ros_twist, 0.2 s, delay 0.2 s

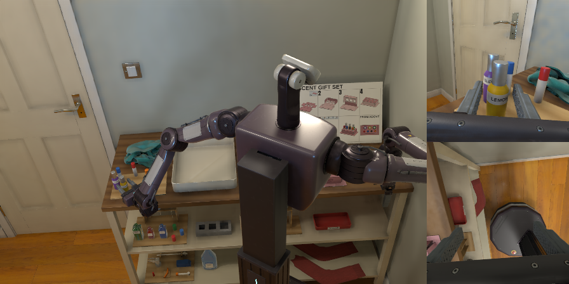R 359 -256 145, 0 0 -100, -81 -58 -1, 110. L -92 758 65, 24 97 0, 97 -24 0, 47. Base. Camera -945 -507 1440, 60 50 -63, 58 -81 -9

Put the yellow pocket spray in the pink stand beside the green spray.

right_twist: {linear: {x: 0.000, y: 0.000, z: 0.000}, angular: {x: 0.00, y: 0.00, z: 0.00}}
right_gripper: {position: 0.110}
left_twist: {linear: {x: -0.016, y: -0.073, z: 0.081}, angular: {x: -0.32, y: -0.01, z: 0.09}}
left_gripper: {position: 0.050}
cmd_vel: {linear: {x: 0.000, y: 0.000}, angular: {z: 0.00}}
